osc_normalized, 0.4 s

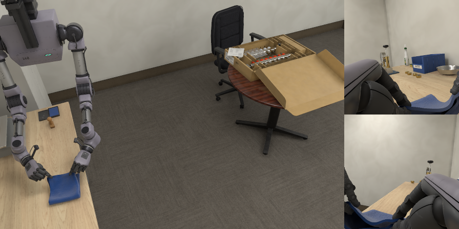R 574 -48 85, 33 65 -69, 88 7 48, 0, tips 13 40 125, 21 53 126, 5 45 63, -12 43 56, -28 40 50. L 584 68 85, 35 -62 -71, -88 6 -48, 0, tips 14 -37 125, 21 -49 125, 5 -45 62, -12 -43 56, -28 -40 50. Base. Camera 1688 397 1322, -74 17 -65, 25 97 -4

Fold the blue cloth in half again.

[-0.116, -0.002, -0.257, 0.003, 0.029, -0.002, 1.00, 0.000, 0.000, 0.000, 0.000, 0.000, 0.000, 0.000, 0.000, 0.000, 0.000, 0.000, 0.000, 0.000, 0.000, 0.000, -0.098, 0.003, -0.223, 0.003, 0.029, 0.002, 1.00, 0.000, 0.000, 0.000, 0.000, 0.000, 0.000, 0.000, 0.000, 0.000, 0.000, 0.000, 0.000, 0.000, 0.000, 0.000, 0.000, 0.000, 0.000]
